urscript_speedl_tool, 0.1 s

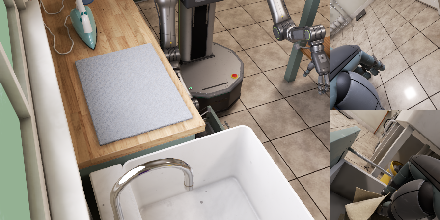R 161 1513 1102, 11 93 -36, 26 -37 -89, 0, tips 20 48 149, 22 66 151, 7 54 75, -12 51 67, -26 50 60. L 706 1243 1315, 0 100 0, -34 0 94, 114, tips 18 13 147, 25 -124 148, 5 -124 149, -15 -125 145, -33 -123 122. Camera 1879, -2 73 68, 100 3 0

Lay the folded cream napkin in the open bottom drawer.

speedl(in_tool([-0.004, -0.048, 0.017, 0.00, 0.00, 0.00]), a=5) # right
rq_move(255) # right
set_thumb([0.000, 0.000, 0.000]) # right
set_index([0.000, 0.000, 0.000]) # right
set_middle([0.000, 0.000, 0.000]) # right
set_ring([0.000, 0.000, 0.000]) # right
set_little([0.000, 0.000, 0.000]) # right
speedl(in_tool([0.000, 0.000, 0.000, 0.00, 0.00, 0.00]), a=5) # left
rq_move(0) # left
set_thumb([0.000, 0.000, 0.000]) # left
set_index([0.000, 0.000, 0.000]) # left
set_middle([0.000, 0.000, 0.000]) # left
set_ring([0.000, 0.000, 0.000]) # left
set_little([0.000, 0.000, 0.000]) # left
